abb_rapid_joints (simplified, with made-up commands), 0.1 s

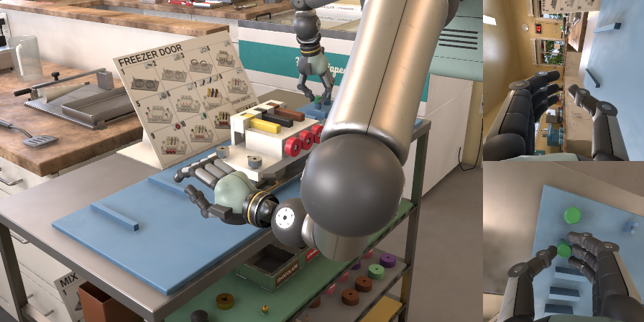R joints 80 26 -106 36 -75 -1 -96, 649 -409 54, -4 -22 -98, -94 -32 11, 20, tips 0 -18 144, 23 15 145, 0 19 147, -23 14 145. L joints -30 59 -44 116 66 5 38, 418 352 133, 100 0 0, 0 0 -100, 14, tips 0 17 145, 23 -15 147, 0 -15 147, -23 -15 147. Torso joints 894. Base. Camera -231 930 566, 61 -67 -42, -75 -66 -4
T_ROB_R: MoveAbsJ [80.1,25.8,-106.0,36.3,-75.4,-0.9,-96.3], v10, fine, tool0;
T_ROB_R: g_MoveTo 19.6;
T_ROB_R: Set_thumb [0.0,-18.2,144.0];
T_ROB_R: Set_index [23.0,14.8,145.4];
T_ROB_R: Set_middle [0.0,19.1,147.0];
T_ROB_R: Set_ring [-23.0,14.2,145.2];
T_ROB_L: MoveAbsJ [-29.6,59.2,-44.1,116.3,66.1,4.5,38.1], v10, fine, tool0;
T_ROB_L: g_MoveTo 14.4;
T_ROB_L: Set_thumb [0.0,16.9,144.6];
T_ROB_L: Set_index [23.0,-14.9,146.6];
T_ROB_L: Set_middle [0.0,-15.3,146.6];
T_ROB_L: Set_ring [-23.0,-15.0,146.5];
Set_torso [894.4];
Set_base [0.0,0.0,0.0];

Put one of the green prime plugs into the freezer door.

T_ROB_R: MoveAbsJ [81.3,26.7,-105.6,38.2,-76.6,-1.4,-95.7], v80, fine, tool0;
T_ROB_R: g_MoveTo 5.1;
T_ROB_R: Set_thumb [0.0,-13.1,142.2];
T_ROB_R: Set_index [23.0,14.8,145.0];
T_ROB_R: Set_middle [0.0,11.6,144.7];
T_ROB_R: Set_ring [-23.0,13.8,145.1];
T_ROB_L: Set_thumb [0.0,16.7,144.5];
T_ROB_L: Set_index [23.0,-14.8,146.6];
T_ROB_L: Set_middle [0.0,-15.2,146.6];
T_ROB_L: Set_ring [-23.0,-14.9,146.5];
Set_base [0.1,0.0,0.0];
